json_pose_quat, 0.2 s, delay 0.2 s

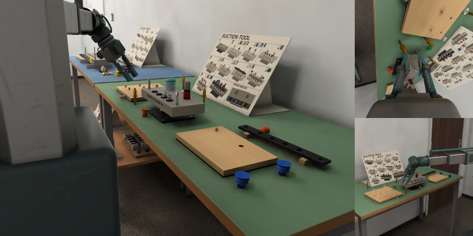R 674 -421 912, -12 -55 -83, 44 -78 45, 20. Base. Camera -391 -135 1109, 86 -39 -32, -41 -91 2
{"arm": {"position": [0.674, -0.421, 0.912], "rotation": [0.265, 0.934, 0.203, -0.124], "gripper": 0.020}, "base": [0.000, 0.000, 0.000]}

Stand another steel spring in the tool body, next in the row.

{"arm": {"position": [0.753, -0.398, 0.862], "rotation": [0.276, 0.762, 0.511, -0.286]}}
